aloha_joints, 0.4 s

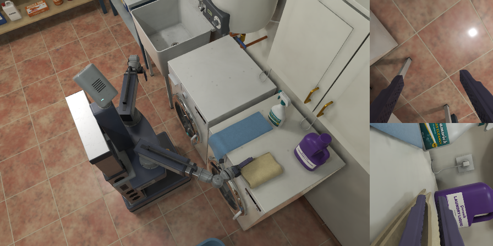R joints 54 21 21 84 -60 23, 547 -501 891, 99 10 -9, 12 -33 94, 16. L joints 60 12 12 0 -90 0, 262 538 674, 0 0 -100, -86 50 0, 80. Torso joints 422. Camera 17 -845 2367, 19 44 -88, 88 -47 -5
[1.049, 0.012, 0.012, 0.003, -1.569, -0.005, 1.00, 0.937, 0.021, 0.021, 1.469, -1.044, 0.396, 0.20, 0.422]

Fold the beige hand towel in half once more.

[1.049, 0.012, 0.012, 0.003, -1.569, -0.005, 1.00, 0.918, 0.015, 0.015, 1.471, -1.014, 0.376, 0.20, 0.422]
